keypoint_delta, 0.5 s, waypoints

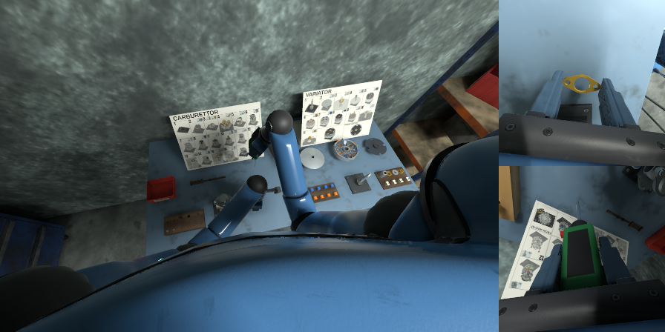R 28 643 403, -25 95 20, -62 0 -79, 46. L 28 865 254, 0 100 0, -1 0 -100, 49. Base. Camera 930, 0 89 46, 100 0 0

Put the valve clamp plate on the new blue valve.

R500499499491499490508500512 L425420467469499513528499486 B500500500
